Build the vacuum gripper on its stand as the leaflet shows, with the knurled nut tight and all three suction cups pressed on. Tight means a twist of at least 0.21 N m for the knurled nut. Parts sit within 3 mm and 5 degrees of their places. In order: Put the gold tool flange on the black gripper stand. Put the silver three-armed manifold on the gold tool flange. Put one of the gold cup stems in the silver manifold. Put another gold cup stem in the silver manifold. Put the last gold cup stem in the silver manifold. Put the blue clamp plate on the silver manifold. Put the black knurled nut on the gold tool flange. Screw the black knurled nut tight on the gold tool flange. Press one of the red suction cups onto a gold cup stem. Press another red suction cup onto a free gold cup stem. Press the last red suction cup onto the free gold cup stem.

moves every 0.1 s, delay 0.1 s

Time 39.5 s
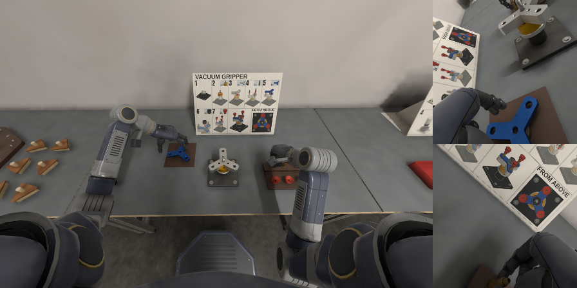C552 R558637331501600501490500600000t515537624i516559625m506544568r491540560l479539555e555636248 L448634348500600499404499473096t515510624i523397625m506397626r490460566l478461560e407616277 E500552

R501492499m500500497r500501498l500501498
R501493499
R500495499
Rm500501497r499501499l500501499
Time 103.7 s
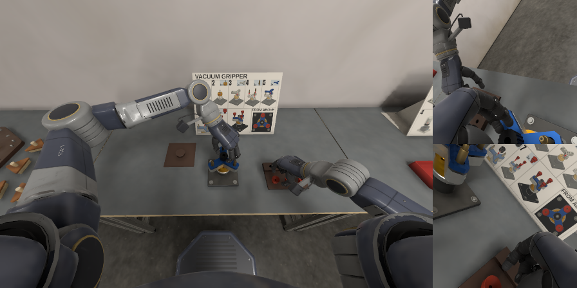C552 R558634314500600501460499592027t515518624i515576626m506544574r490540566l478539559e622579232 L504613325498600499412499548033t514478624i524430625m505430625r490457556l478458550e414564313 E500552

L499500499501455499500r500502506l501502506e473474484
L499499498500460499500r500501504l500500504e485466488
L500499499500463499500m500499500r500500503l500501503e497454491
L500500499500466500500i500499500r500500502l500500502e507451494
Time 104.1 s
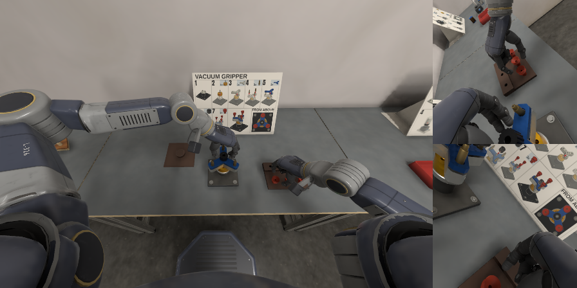C552 R559634314500600501460499592027t515518624i515576626m506544574r490540566l478539559e622579232 L504613325500600499402500478035t515479624i524429625m506429625r490460562l478460556e403547305 E500552

L500500499500469500500e511463497
L500500498500470500500r500500502l501500502e509490502
L499500498500466500500r500500502e507519510
L499499500500461500500l500500502e512534517
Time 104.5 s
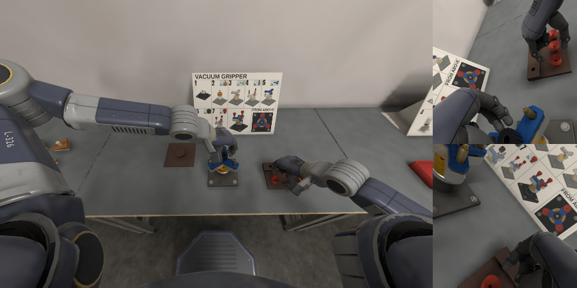C552 R558633314500600501460499592027t515518624i515576626m506544574r490540566l478539559e622578232 L503613325499600499419499441036t515479624i524428625m506428625r491460564l479460558e406538305 E500552

L500498501501457499500r500500502
L500499500501453500500
L500499499500451501500e551499519
L500500499500451501500e555493515
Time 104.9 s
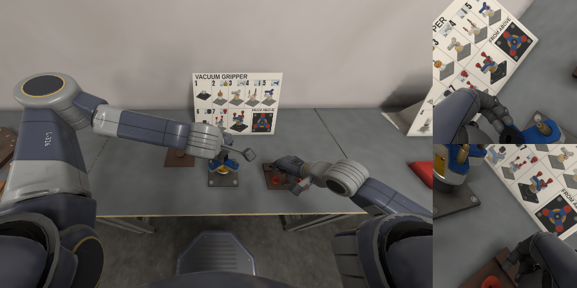C552 R559634314500600501460499592027t515518624i515576626m506544574r490540566l478539559e622579232 L504613325501600499473500404036t515479624i524428625m506428625r491460566l478460559e417548313 E500552

L499500499500451501500e554496510
L498500499500451501500e551493505
L498500499500461501500e541485500
L499498499500480501500e522487498
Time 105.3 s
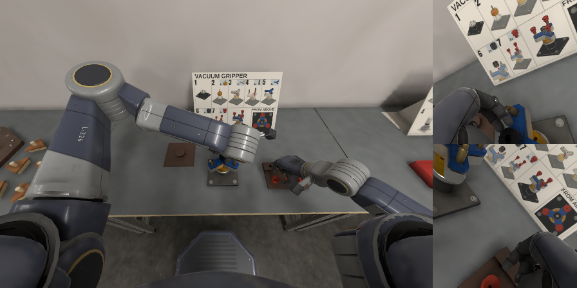C552 R558633314500600501460499592027t515518624i515576626m506544574r490540566l478539559e622579232 L504613326502600500543499410036t515479624i524428625m506428625r491460566l478460559e439545317 E500552

hold
hold
hold
hold
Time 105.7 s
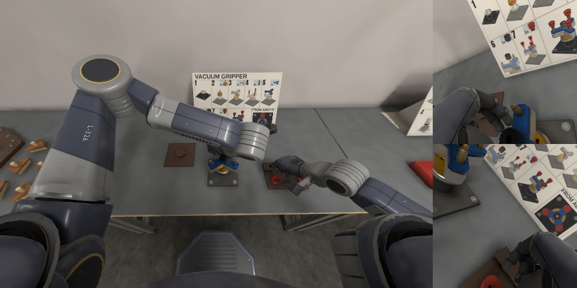C552 R558633314500600501460499592027t515518624i515576626m506544574r490540566l478539559e622579232 L504612326501600500552500415036t515479624i524428625m506428625r491460566l478460559e444542317 E500552

L499501499t500496500i500503500m500503500
L499502499500501500500t500495500i500504500m500505500
L499501499500502500500t500495500i500504500m500505500
L498501499500502500500t500495500i500504500m500505500
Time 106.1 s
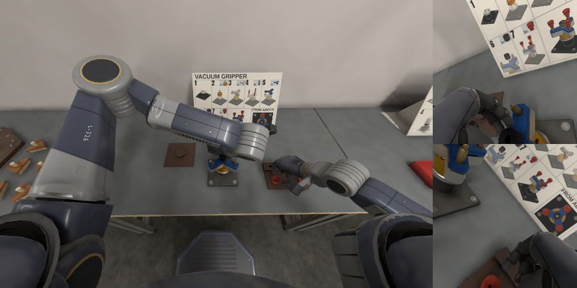C552 R558634314500600501460499592027t515518624i515576626m506544574r490540566l478539559e621579232 L504613326501600500551500414029t515475624i524431625m506431625r491460566l478460559e444542317 E500552

L498501499500502500500t500501500i500504500
Lt501489497i499504499m500505498r500500499l501500499
L499500499500502500500t502477493i498509498m500509496r500500497l501500498
L500500498500505500500t503470489i498511496m499512494
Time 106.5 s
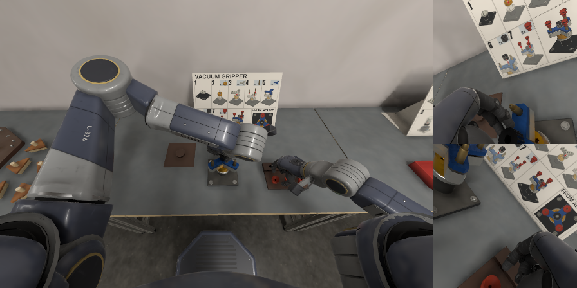C552 R558634314500600501460499592027t515518624i515576626m506544574r490540566l478539559e622579232 L504613326501600500549500413025t516474624i524434625m506434625r491460565l479460559e444542317 E500552

L499500499500521500500i498512496r500500497l501500497
L499500500500539499500t502471490i498514496m499514495r499500497e465491495
L499500500500546499500l500500498e455490491
L499500499500547500500t502471489r500500497l500500498e451495488
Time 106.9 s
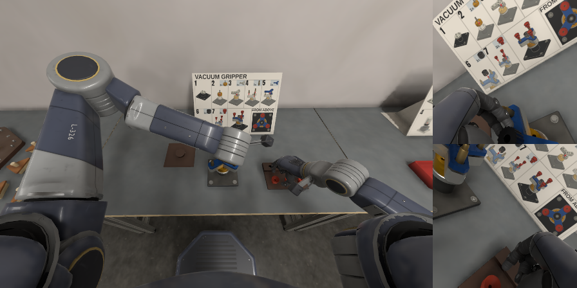C552 R558634314500600501460499592027t515518624i515576626m506544574r490540566l478539559e621579232 L504614326501600499511499401023t516472624i523433625m505435625r490460561l479460556e436541316 E500552

L499500499500548500500t501474490i499513496m501511495l500500498e449500485
L499500499500547499500t500477492i499512496m501510496r500499497l500499498e451501483
L499500498500543499500t500480494i499510497m501509497l500499498e461502484
L500500497500538499500t500481494m500508497r500499498l500499498e474495485
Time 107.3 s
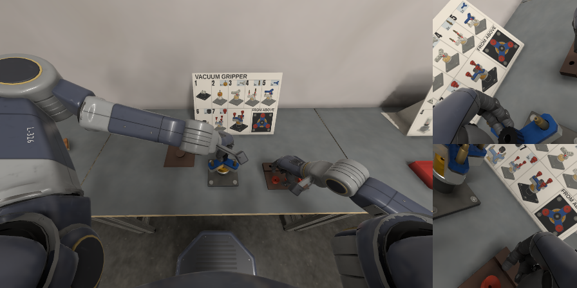C552 R558634314500600501460499592027t515518624i515576626m506544574r490540566l478539559e622579232 L504614325500600500437499422024t516472624i524433625m506434625r490459558l478459553e411539308 E500552

L500500498499535500500t500483495i499509498r500499498l500499498e483495488
L500500498499533500500e486507493
L500500498500531499500t501481495r499499499e485526499
L500500498500531499500t501481495r499498499e486546504
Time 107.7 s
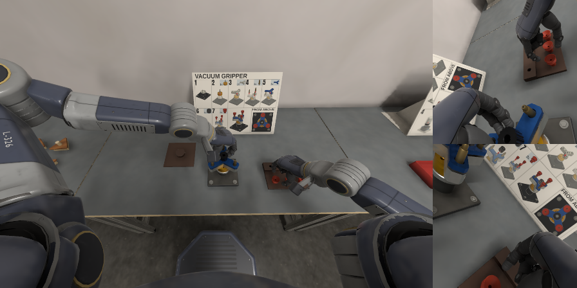C552 R558633314500600501460499592027t515518624i515576626m506544574r490540566l478539559e622578232 L503613325499600499410499457024t515473624i524433625m506434625r490458556l478458551e406538305 E500552

L499500498500534500500t502480494m500509497
L500500498500537500500
L500500498500541500500t501484495i499508498m500508497
L500500498500545500500t501488497i499506499m500506498e523525514
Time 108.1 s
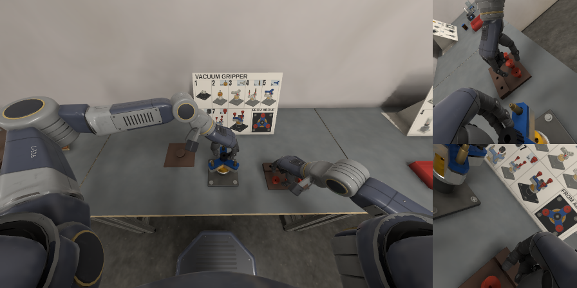C552 R559634314500600501460499592027t515518624i515576626m506544574r490540566l478539559e622579232 L504614325500600500400500508024t514472624i524433625m507434625r490457556l478458551e403557307 E500552

L500500498500547501500t501486496i499507498m499507498e533514517
L500499498500548501500t502484495m499508497e540508518
L499500498500549500500t502481495i499508498e544502517
L499500498500548500500i499508498e547498515
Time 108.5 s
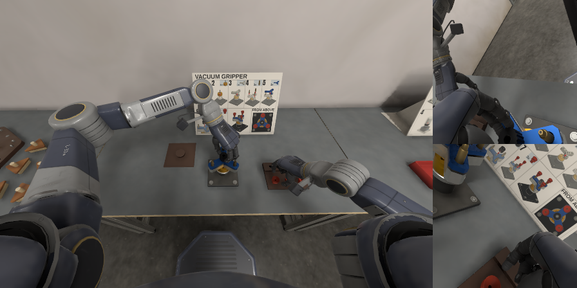C552 R558633314500600501460499592027t515518624i515576626m506544574r490540566l478539559e622578232 L503613325500600500430500571024t514473624i523434625m506435625r490457556l478458551e416565313 E500552

L499499498500535501500t502479493i499509497m500508497
L499499498501516501500t502478493
hold
Lt502479494
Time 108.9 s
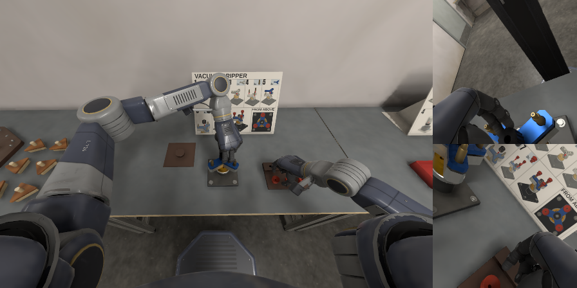C552 R558633314500600501460499592027t515518624i515576626m506544574r490540566l478539559e621578232 L503613325500600500464500593024t515473624i524434625m506435625r490457556l478458551e429564317 E500552

Li499509498
Lt501490498i500504499m500504499
Lt500501500i500499500m500499500
L499498499500499501500t500502500i500498500m500498500
L498497499500498501500t500502500i500497500m500497500
